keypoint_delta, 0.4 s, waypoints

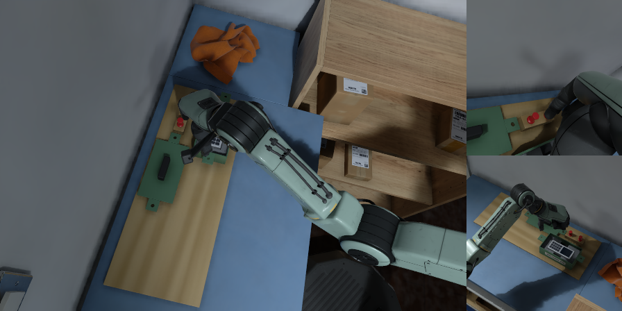R 9 708 365, 0 100 2, -48 -1 88, 58, tips 20 3 149, 20 107 150, 8 52 90, -13 48 80. Camera 1684, 13 91 40, 99 -14 0

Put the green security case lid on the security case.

R465500469513499522484500473t500508500i500491500m500500500r500500500
